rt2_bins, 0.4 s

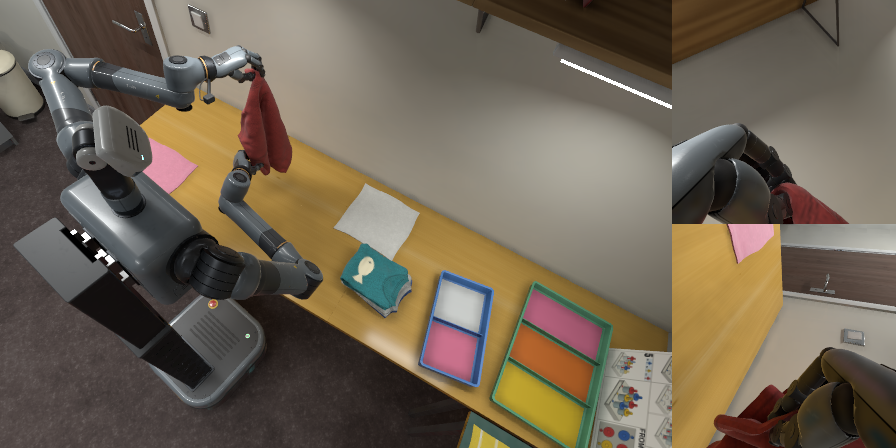R 499 96 1038, 84 -11 -53, 13 99 0, 0, tips 16 39 124, 24 51 125, 6 50 125, -13 48 121. L 561 135 1354, 65 -17 -74, -72 19 -67, 0, tips 16 -44 121, 25 -59 124, 6 -59 124, -13 -54 121. Base. Camera -64 -559 2115, 45 24 -86, 63 -77 11

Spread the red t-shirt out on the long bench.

0 128 126 129 129 130 128 255 128 128 128 128 128 128 128 128 128 128 128 128 130 126 128 128 128 126 255 128 128 128 128 128 128 128 128 128 128 128 128 128 128 128
